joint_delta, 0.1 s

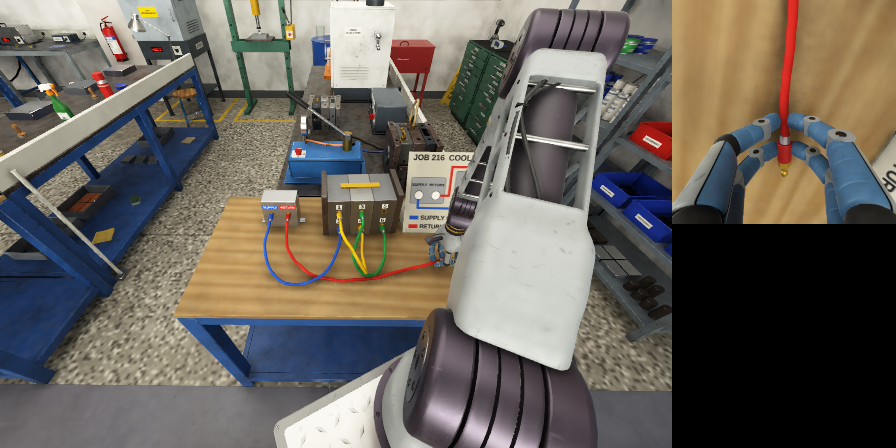R joints 49 56 110 -1 14 -41, 501 -385 854, 0 -1 -100, 99 -13 0, 5, tips 19 -10 148, 18 11 147, -18 14 147, -18 -13 146. Torso joints 572. Base. Head -25 45. Camera 175 156 1547, 64 -30 -71, -42 -91 0

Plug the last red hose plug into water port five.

R477461519504520398495t500529482i500462476m500463477r500536479 E499500
